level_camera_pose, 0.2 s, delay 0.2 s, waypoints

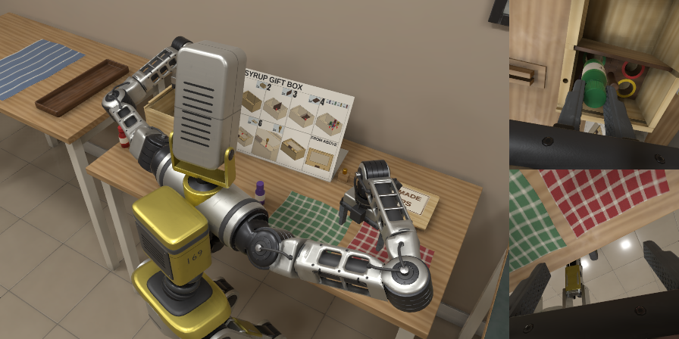R 274 959 815, 0 100 0, 68 0 -73, 110. L -238 974 1447, 0 100 0, 51 0 86, 23. Base. Camera 1150, 0 67 74, 100 0 0
R568740454500600500568500427110 L441743612500600500551500586023 B500500500

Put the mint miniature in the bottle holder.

L440755612500600500552500585000
